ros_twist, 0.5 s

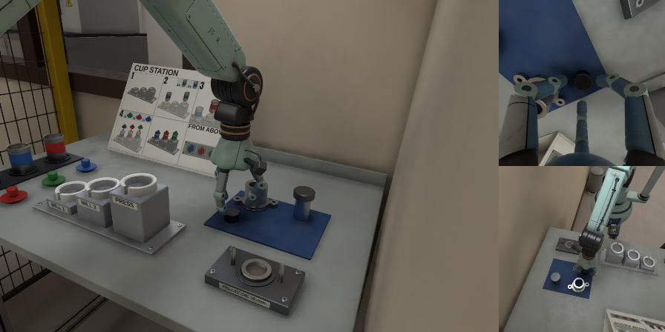R 520 -145 901, 0 0 -100, -44 90 0, 51, tips 0 -34 147, 29 17 147, -29 17 147. Camera -54 -390 1259, 86 32 -40, 36 -93 5

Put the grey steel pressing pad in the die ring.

twist: {linear: {x: -0.001, y: 0.001, z: -0.046}, angular: {x: 0.00, y: 0.00, z: 0.00}}
gripper: {position: 0.036}
thumb: {thumb_x: 0.000, thumb_y: 0.011, thumb_z: -0.001}
index: {index_x: -0.016, index_y: -0.009, index_z: -0.004}
middle: {middle_x: 0.015, middle_y: -0.009, middle_z: -0.004}
